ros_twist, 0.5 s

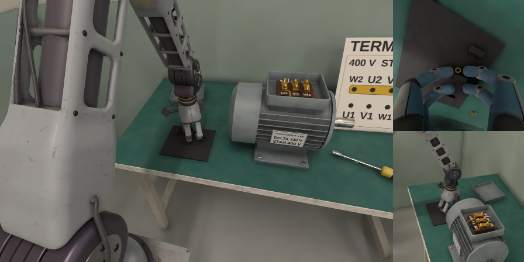R 792 -21 8, 0 0 -100, 88 48 0, 15, tips 18 -16 131, 18 16 131, -18 16 131, -18 -15 131. Base. Camera 275 -215 535, 70 23 -68, 25 -96 -7

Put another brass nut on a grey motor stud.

twist: {linear: {x: 0.000, y: 0.000, z: -0.006}, angular: {x: 0.00, y: 0.00, z: 0.01}}
gripper: {position: 0.015}
thumb: {thumb_x: 0.000, thumb_y: 0.000, thumb_z: 0.000}
index: {index_x: 0.000, index_y: 0.000, index_z: 0.000}
middle: {middle_x: 0.000, middle_y: 0.000, middle_z: 0.000}
ring: {ring_x: 0.000, ring_y: 0.000, ring_z: 0.000}
cmd_vel: {linear: {x: 0.000, y: 0.000}, angular: {z: 0.000}}
